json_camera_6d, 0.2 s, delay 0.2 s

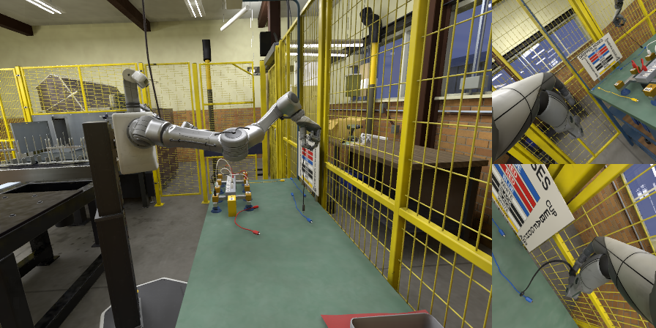R 297 -71 1133, 6 100 -7, 95 -3 31, 2, tips 17 37 122, 19 62 124, 7 49 68, -11 46 60. L -276 -159 1911, 50 86 8, -83 46 32, 13, tips 16 -30 122, 18 -71 123, 7 -47 81, -11 -44 72. Base. Camera 1369, -4 -97 -22
{"right": {"position": [0.297, -0.071, 1.133], "rotation": [-0.311, 0.085, 0.947, 0.949, -0.034, 0.315], "gripper": 0.002, "thumb": [0.017, 0.037, 0.122], "index": [0.019, 0.062, 0.124], "middle": [0.007, 0.049, 0.068], "ring": [-0.011, 0.046, 0.060]}, "left": {"position": [-0.276, -0.159, 1.911], "rotation": [-0.239, 0.227, -0.944, -0.830, 0.457, 0.320], "gripper": 0.013, "thumb": [0.016, -0.030, 0.122], "index": [0.018, -0.071, 0.123], "middle": [0.007, -0.047, 0.081], "ring": [-0.011, -0.044, 0.072]}, "base": [0.000, 0.000, 0.000]}

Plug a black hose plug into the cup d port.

{"right": {"position": [0.251, -0.075, 1.187], "rotation": [-0.453, -0.157, 0.877, 0.891, -0.074, 0.447], "gripper": 0.000, "thumb": [0.018, 0.045, 0.119], "index": [0.021, 0.054, 0.120], "middle": [0.007, 0.048, 0.068], "ring": [-0.011, 0.046, 0.060]}, "left": {"position": [-0.276, -0.158, 1.912], "rotation": [-0.239, 0.227, -0.944, -0.830, 0.457, 0.320], "gripper": 0.012, "thumb": [0.016, -0.030, 0.122], "index": [0.018, -0.071, 0.124], "middle": [0.007, -0.047, 0.081], "ring": [-0.011, -0.043, 0.071]}, "base": [0.000, 0.000, 0.000]}
